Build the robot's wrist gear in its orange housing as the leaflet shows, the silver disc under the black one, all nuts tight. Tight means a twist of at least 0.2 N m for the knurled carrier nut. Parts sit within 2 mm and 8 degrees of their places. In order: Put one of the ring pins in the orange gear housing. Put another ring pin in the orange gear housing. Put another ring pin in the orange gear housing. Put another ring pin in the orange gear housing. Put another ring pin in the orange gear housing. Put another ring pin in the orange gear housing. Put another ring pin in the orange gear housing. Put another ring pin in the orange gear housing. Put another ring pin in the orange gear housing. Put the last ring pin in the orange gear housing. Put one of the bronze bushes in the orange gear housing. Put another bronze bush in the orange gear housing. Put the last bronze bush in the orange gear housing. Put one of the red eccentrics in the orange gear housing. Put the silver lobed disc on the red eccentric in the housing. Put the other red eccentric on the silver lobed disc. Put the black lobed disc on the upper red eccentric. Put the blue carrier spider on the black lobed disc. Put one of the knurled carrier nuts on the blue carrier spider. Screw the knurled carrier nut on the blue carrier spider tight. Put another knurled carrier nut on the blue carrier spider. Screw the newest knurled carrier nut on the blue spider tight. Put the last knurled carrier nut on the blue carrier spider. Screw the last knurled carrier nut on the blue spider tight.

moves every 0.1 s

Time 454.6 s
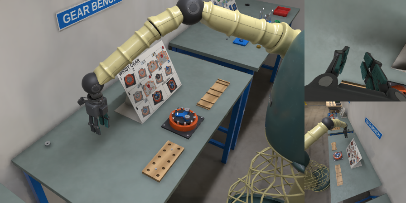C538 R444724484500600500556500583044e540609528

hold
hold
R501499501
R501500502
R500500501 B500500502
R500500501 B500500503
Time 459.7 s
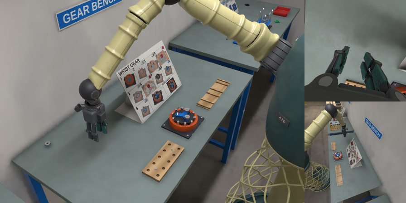C538 R443724474500600500552500585044e519587523

R503499539501505500500 B500500525
R503500540500505500500 B500500525
R503500539500505500500 B500500525
R504499538501505500500 B500500525
R504499538501505500500e507497525 B500500525
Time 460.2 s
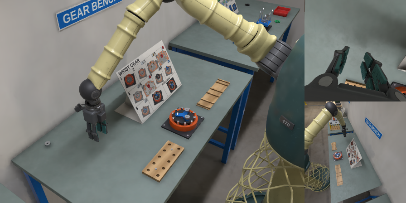C538 R443724474500600500552500585044e517584522

R503499538500505500500 B500500525
R503500539500505500500 B500500524
R502499538500505500500 B500500524
R503499536501505499500 B500500524
R504499536501505499500e506498524 B500500524
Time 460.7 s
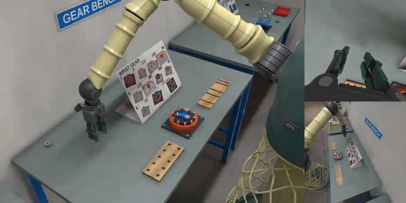C538 R443723474500600500552500585044e515582522

R503500536500505500500 B500500523
R503500537500505500500 B500500523
R503500537501504500500 B500500522
R503499535501504500500e508498523 B500500522
R503499533500504500500 B500500522
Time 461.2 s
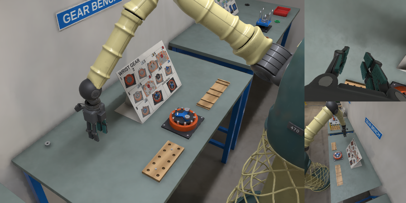C538 R443724474500600500552500585044e514581522

R503499533500505500500 B500500522
R503500534501505500500 B500500521
R503499533501504500500 B500500520
R503499532500504500500e507499523 B500500520
R503499532500504500500 B500500519
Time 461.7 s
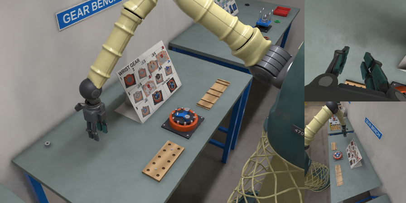C538 R443723475500600499553501585044e513580521

R502500531501504500500 B500500519
R502500529501504500500 B500500518
R503499527500504500500e506499519 B500500517
R503498528500503500500 B500500517
R503499528500503500500 B500500517
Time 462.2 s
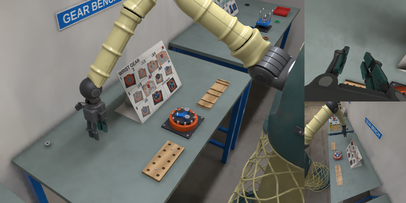C538 R443723476500600499553501585044e513579521

R502500526501503500500e506499515 B500500516
R502500524501503500500 B500500515
R503499524500503500500 B500500514
R503499523500503500500 B500500514
R503500522501503500500 B500500513
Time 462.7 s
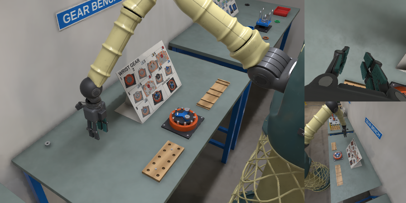C538 R443724477500600500553500585044e513578521

R502499520501503500500 B500500512
R502499520500503500500e505500514 B500500512
R502499519500503500500 B500500511
R502499518 B500500510
R502499517500502500500 B500500509
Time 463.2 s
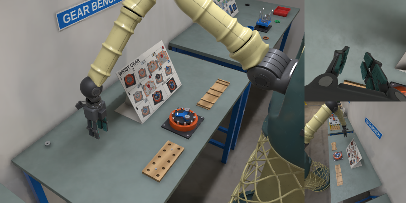C538 R443723478500600500553500585044e513577520

R502500515500503500500 B500500508
R503499513 B500500508
R502499513501501500500e503500508 B500500507
R502499512501501500500 B500500506
R502500511500502500500 B500500505
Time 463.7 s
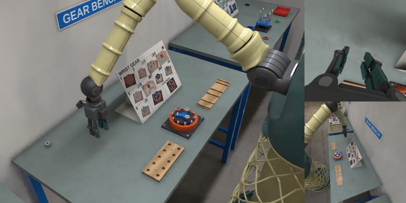C538 R443724479500600500554500584044e513577520

R501499509 B500500504
R501499508500501500500 B500500503
R502499506 B500500503
R502499504
R501499503500501500500
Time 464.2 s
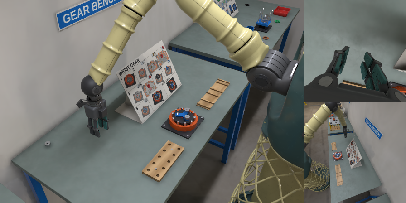C538 R443724481500600500554500584044e514576520

R502499507
R502499511500501500500
R502499510 B501500500
R502499505501501500500 B502500500
R502500502 B503500500
